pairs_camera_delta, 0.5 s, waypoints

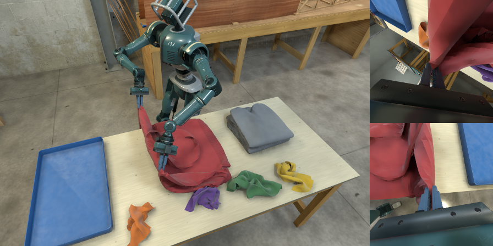R -290 -109 1439, 0 99 16, -87 8 -49, 6. L -118 222 1106, -21 98 -7, 88 22 42, 6. Base. Camera 1938, 0 -71 -70

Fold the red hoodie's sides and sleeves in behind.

R: position x=+30 y=-7 z=+7 rotation rx=+0.2 ry=+0.0 rz=+0.0 grip=+1 | L: position x=+30 y=-7 z=+7 rotation rx=-0.1 ry=+0.0 rz=+0.0 grip=-1 | base forward=+30 left=-9 turn_left=+0.0
